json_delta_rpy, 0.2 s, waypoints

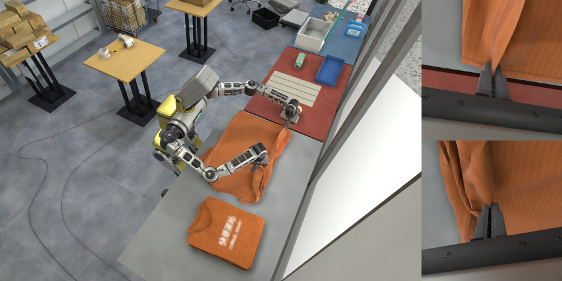R 527 -48 72, 3 14 -99, -96 -26 -6, 3. L 600 359 39, 3 0 -100, -99 14 -3, 4. Base. Camera 622 -901 1391, -26 55 -80, 90 43 1

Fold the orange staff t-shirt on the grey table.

{"right": {"position": {"x": -7.0, "y": -6.9, "z": 16.9}, "grip": 0.02}, "left": {"position": {"x": -2.9, "y": 0.7, "z": 7.9}, "rotation": {"roll": 0.0, "pitch": 0.1, "yaw": 0.0}, "grip": 0.00}, "base": {"forward": -0.2, "left": 0.0, "turn_left": 0.0}}
